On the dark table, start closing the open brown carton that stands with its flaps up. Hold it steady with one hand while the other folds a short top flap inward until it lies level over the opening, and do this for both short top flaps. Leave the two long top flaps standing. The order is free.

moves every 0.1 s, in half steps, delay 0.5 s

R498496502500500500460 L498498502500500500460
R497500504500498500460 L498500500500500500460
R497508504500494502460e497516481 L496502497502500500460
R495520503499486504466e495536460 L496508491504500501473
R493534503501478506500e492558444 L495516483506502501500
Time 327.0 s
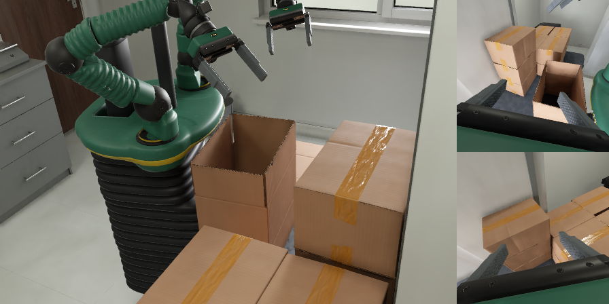C531 R503615514556560443429500430110e391599547 L540633626496552415405524519110e467576681

R489546504503470509500e491574435 L493526472508502501500
R489552504502466511500e491580439 L492532464510502502500
R489556504502464513500 L489538457514504502500
R489556506502464513500 L490542455516504501500
R486556508502464511500 L490544455514502501500
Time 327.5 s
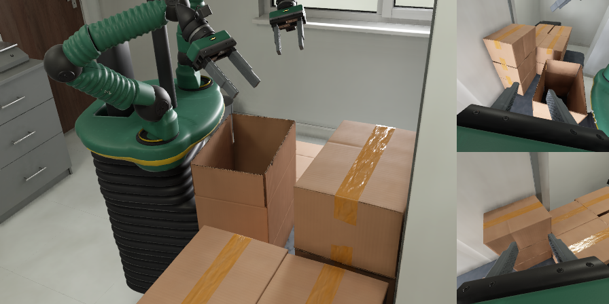C531 R502618515559561447434498425060e390603543 L539635625496554416405523520060e467576681

R486556508502464511500 L490546455514502502500
R486556510502464513500 L490544455514504502500
R486554508500466512500 L492544456516504503500
R486554508502466511500 L492544456516502503500
R486556508502464511500 L490544454514502501500
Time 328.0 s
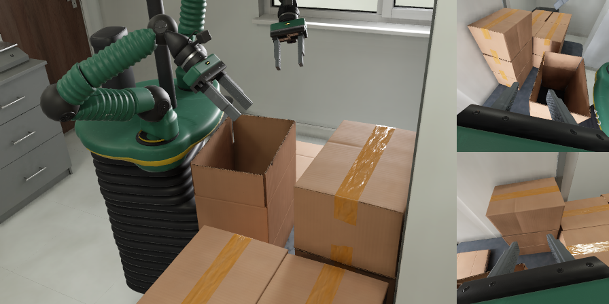C531 R500633515566568468461494408060e387623529 L537645614492563423405518525060e470576679

R486554510502464513500 L490542454514502501500
R484554509500464512500 L488542455514502501500
R482554507500464512500 L490544455516502503500
R482556507502464513500 L490544455516504503500
R482556507502464513500e512526490 L490542455514504501500
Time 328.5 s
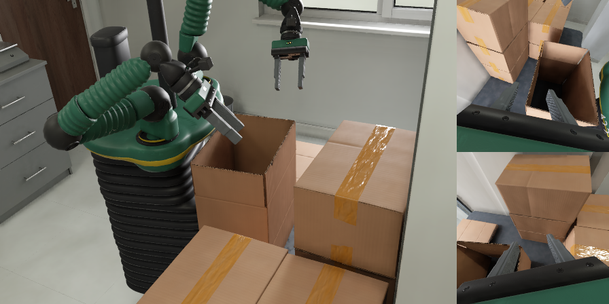C531 R496649516566575491493493400060e387640523 L535658601487573433405511530060e477578675

R483554505502464513500e512518492 L491538460512502500500
R483550505500466510500 L492530468510502502500
R483546505500470510500 L494524475508502501500
R487534506501478508500 L495518483506500501500
R491522506501484506500 L496510491504500499500
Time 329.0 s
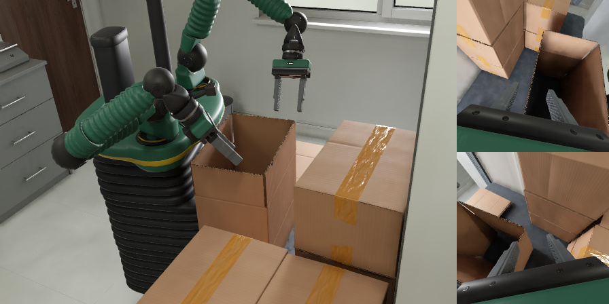C531 R492664518557581512527495404060e390652520 L533671588483581444406504534060e486582668

R493510505 L496502497
hold
R497496504498500500500
hold
hold
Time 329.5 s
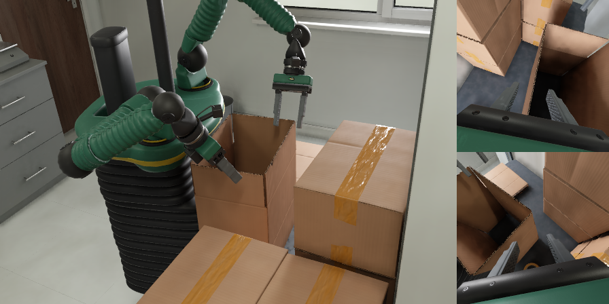C531 R489677518545585527552500415060e393657518 L532679580481585452407500536060e491586660

hold
hold
R497494504 L497494506
hold
R497494504
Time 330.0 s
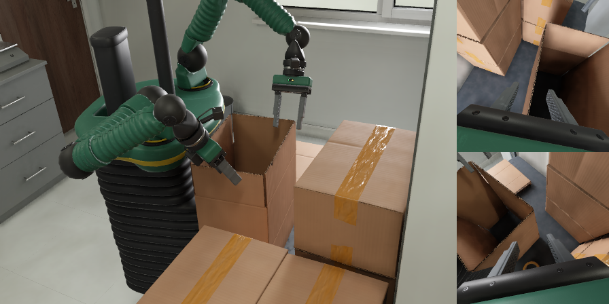C531 R489678518543586528554500416060e394658518 L531679580481586452407500536060e492586660

hold
hold
R499506506 L496506497
R501516508 L493516493
R502532513 L490534486
R503546517500498500500 L487548479
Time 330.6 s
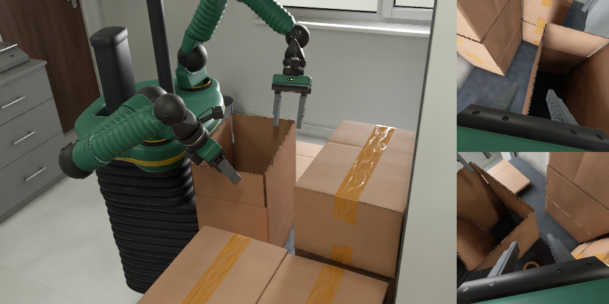C531 R488677518543586528554500416060e393658518 L531679580482586452407500536060e491586660

R505554519 L486556475
R505552519 L486554477500500500460
R501538514 L489540484500500500460
R500522510 L492524490498500500460
R499508508 L494508497498500500460
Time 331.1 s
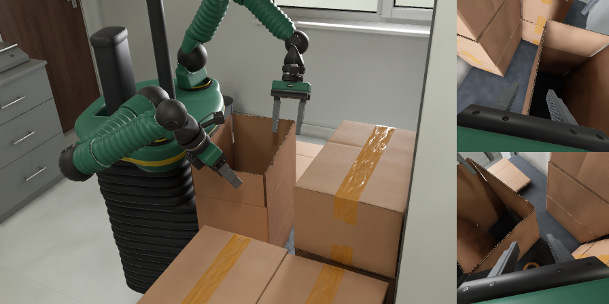C531 R489683520543586528554500416060e393660518 L530684577481586452407500536060e493587658

hold
L499496504
hold
hold
hold
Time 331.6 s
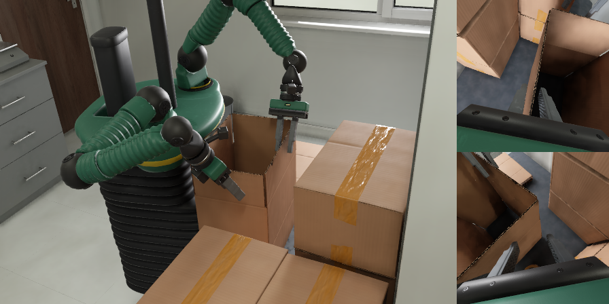C531 R490694523543586528555500416060e391667520 L528696572481586452407500537019e498592653

R502490513
R508484526500500502500e510494492
R517482550e519490487
R526484570497500504500e524484482
R532498581
R533516585497500504500
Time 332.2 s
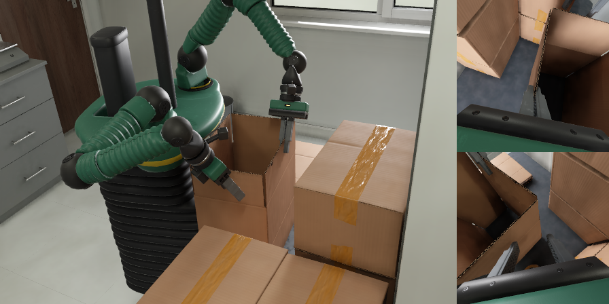C531 R490694523543586528555500416060e391668520 L528696572481586452407500537002e498592653

R530534581
R524548569500500502500
R517550552500500502500
R512546537e517522497
R506538521498500502500e513522498
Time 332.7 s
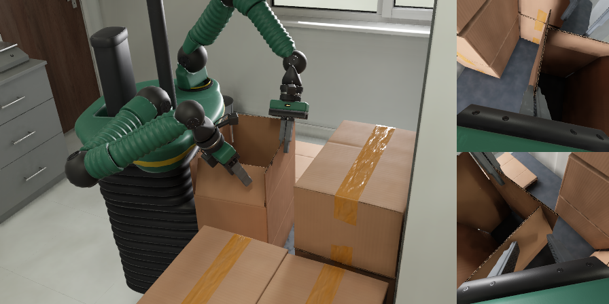C531 R496693539541587527554500416060e396664517 L528696572481586452407500537002e498593653

R503530515
R501522508
R499514506
R497508504
R497504504
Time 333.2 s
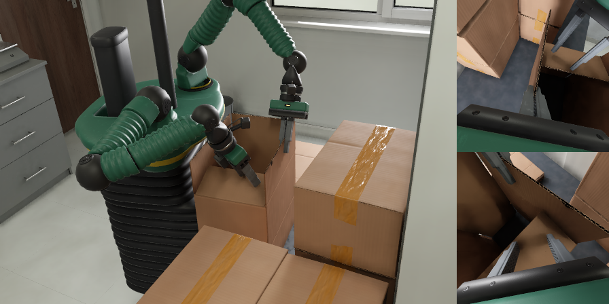C531 R502705553538589526554501416060e403665514 L528696572481586452407500537002e498592653

R499502504
hold
hold
hold
R498490502500498500500 L497496504500500500540
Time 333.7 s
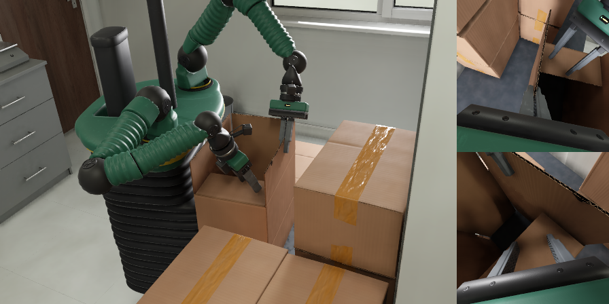C531 R502710554538589525554500416060e404668514 L528696572481586452407500537002e498592653

R498482502500494500500 L499494504500500500540
R497472504500490500500 L502488511500500500540
R499460506500486500500 L506478521500498500536
R499446506502482498500 L513458539
R497436506502478498500e522482490 L519442554500498500500
R497428506502474498500 L519436564500488500500
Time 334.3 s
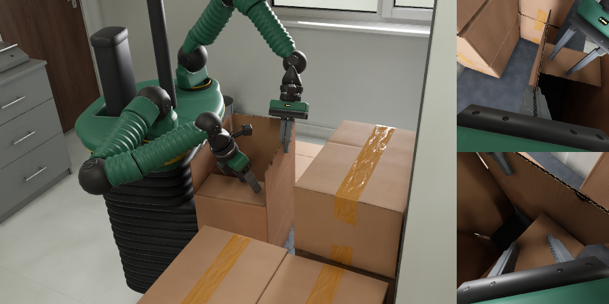C531 R502710554538589525555500416060e404668514 L528696572481586452407500537009e498592653

R499426508503472496500 L518440570500476500500
R501426506503474496500 L511452577500468500500
R504428503502474498500 L502468582500464500500
R521436496502472498500 L493484586502462500500
R539450489502472498500 L488494587502462500500
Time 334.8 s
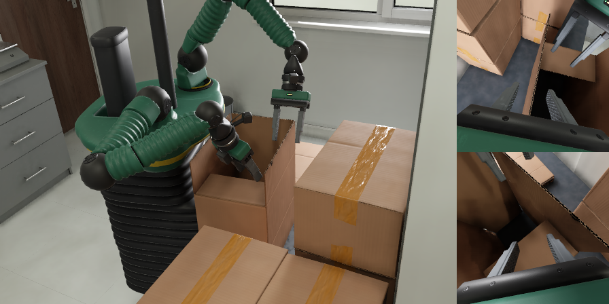C531 R502699554534589531566501425060e408663512 L531688579482586452407500535059e494588658

R552472483502474498500 L486500587500462502500
R556492482502476498500 L486500587500462502500
R550502485500480498500 L485500583502464500500
R537502486500484498500 L487498575502470500500
R524500492500490498500 L488498555502478500500
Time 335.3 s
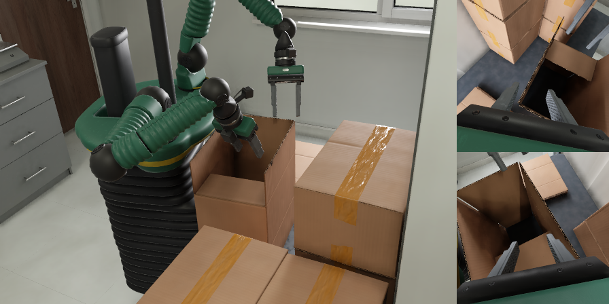C531 R504681554528587540582500443060e417655509 L532678599497586448400500507059e478579670

R515500497500494498500 L492498535502486500500
L497500518
R502498500498500500500
hold
hold
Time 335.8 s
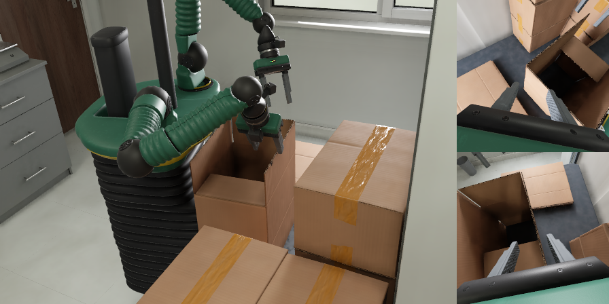C531 R517678550519586548592501462060e434653507 L529678620513585449403500475059e460576679

R501506508 L498504502
R501516514 L498514502
R506534525e504526503 L496532499
R510548534500502498500e504536503 L496546497
R513554539e506536503 L495554495500502500500e546502484
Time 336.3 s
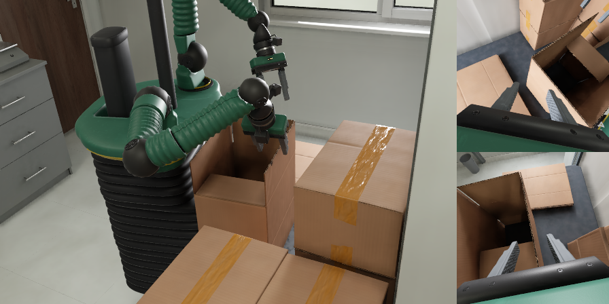C531 R519679549518586548593500464060e436653507 L528678624516586451405500469059e456576680

R512554537500502500460 L496552497
R507540530500500500460 L496540499
R502522521500500500460 L496520501
R500510510500500500460 L495508503
R499500506500500500471
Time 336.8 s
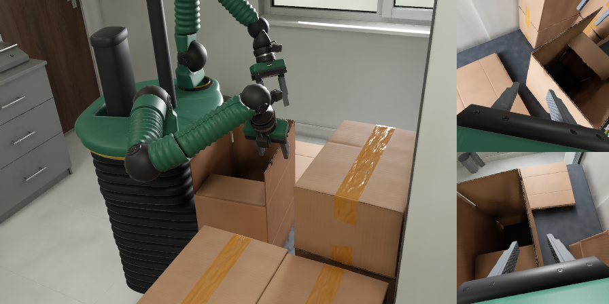C531 R520686553519586548593500464060e437658507 L528685623516586451405500469059e462575678

hold
hold
hold
L494492491
L488486477
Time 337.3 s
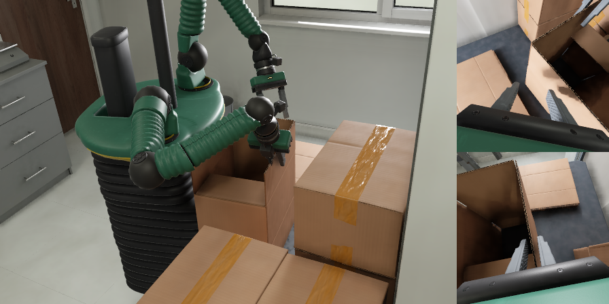C531 R522696559519586548593500463007e439663508 L527694622516586451405500470059e469576676

L478482455500498500500
L469484435502498502500
L465498423504498501500
L464516418504500501500
L467536423
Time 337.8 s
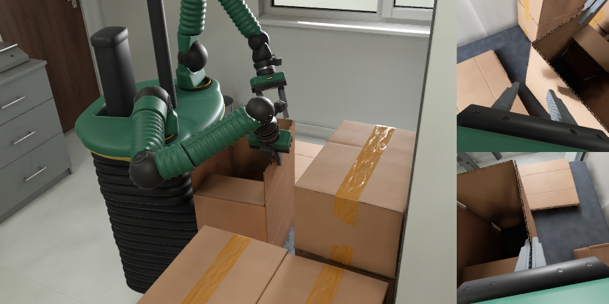C531 R523696559519586548593500463002e439663508 L527694621516586451405500470059e469576676

L471548436502500502500
L480550456504500503500
L485546473
R497496504 L490538486
L495528495500500500500
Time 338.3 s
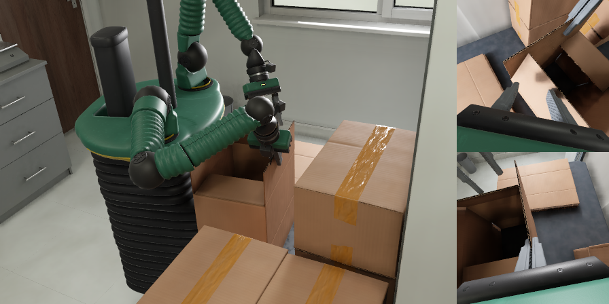C531 R522695559519586548593500463002e439663508 L520693604515587454405500469059e469577672

L496520499
L496514499500500500500
L498510500
L498506502
hold
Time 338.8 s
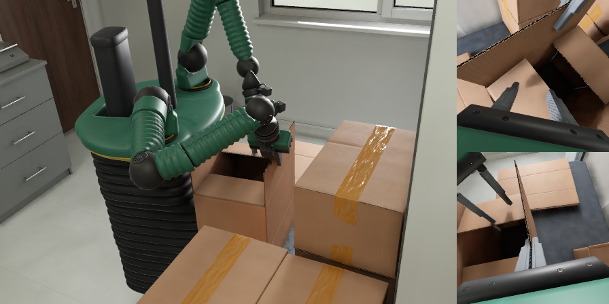C531 R523696559519586548593500463002e439662508 L515706592514589456405499469059e482582662

hold
hold
R498496502500500500540 L499490504
R498496502500500500540 L501476506
R496488499500500500540 L501454508
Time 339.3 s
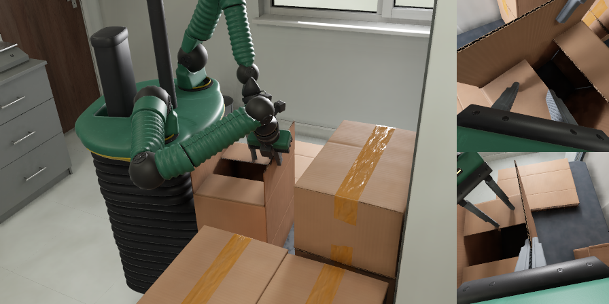C531 R523696559519586548593500463002e439662508 L515711591514589456405499469059e489585662

R493478493498500500540 L500432512
R489460484498500498540 L503414517
R488442476500500498540 L506406525
R485428469500500500540 L511404530
R484418463500500502530 L512404533502500500540
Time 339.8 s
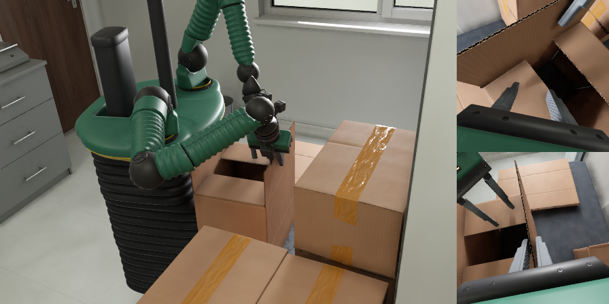C531 R523696559519586548593500463022e438662508 L515709592514589456405499469059e486583661

R483414460 L514404535502500500540
R481414460e489440502 L514406535502500500540
R482422464e489442504 L512414533500500500532
R485434471e491444506 L509428530
R489454482e486452508 L506448521
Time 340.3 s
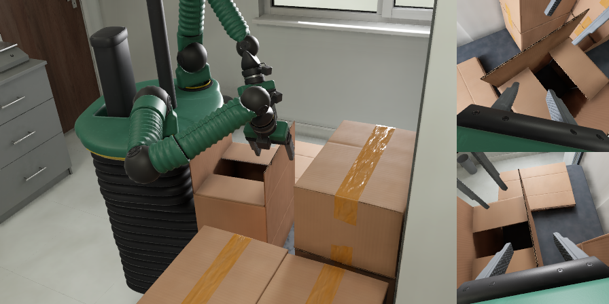C531 R520684553520586548593499463094e437656507 L516687596514589456405499469059e466576671

R494472489e489466506 L506466513
R497486495 L503484507
L501494504
hold
hold
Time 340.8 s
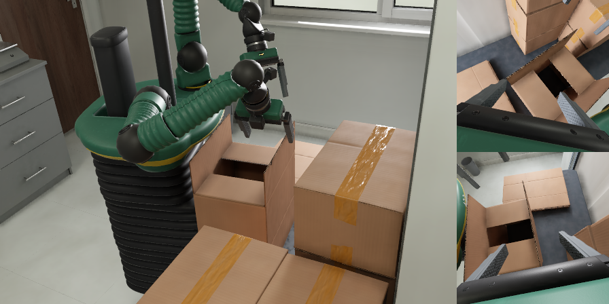C531 R516664543519586548593500463109e434642508 L519665604514589456405499469110e457575684

hold
hold
hold
hold
hold
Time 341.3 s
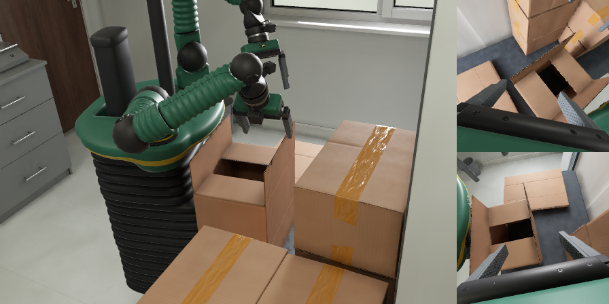C531 R515660541519586548593500463109e433637509 L521661605514589456405499469110e455575685

hold
hold
hold
hold
hold
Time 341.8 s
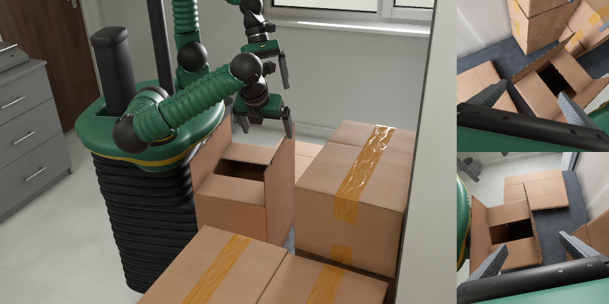C531 R515661541519586548593500463109e433637509 L520661605514589456405499469110e455575685

hold
hold
hold
hold
hold
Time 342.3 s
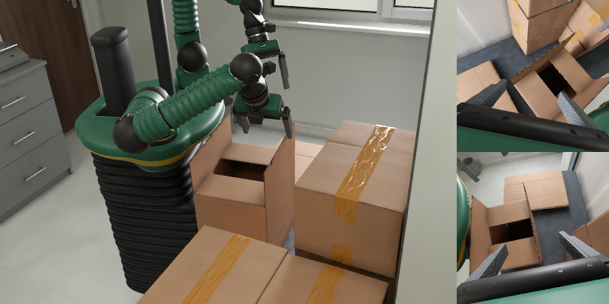C531 R515661541519586548593500463109e433637509 L520661605514589456405499469110e455575685

done
